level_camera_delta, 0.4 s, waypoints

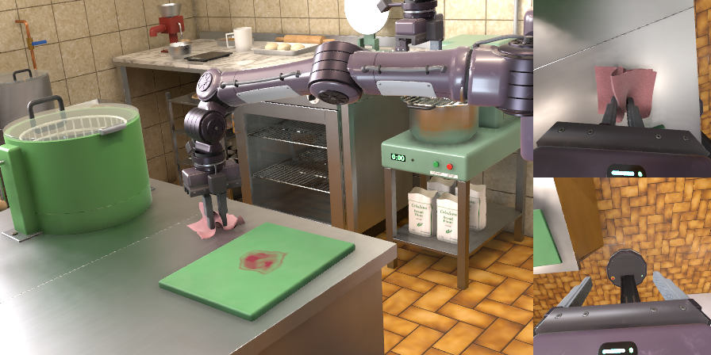R 292 291 1386, 0 100 0, 68 0 73, 110. L -152 544 1309, 0 100 0, 92 0 39, 16. Camera 1443, -3 33 94, 100 9 0

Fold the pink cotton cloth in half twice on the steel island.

R502500500500500500500 L501498500500500500489
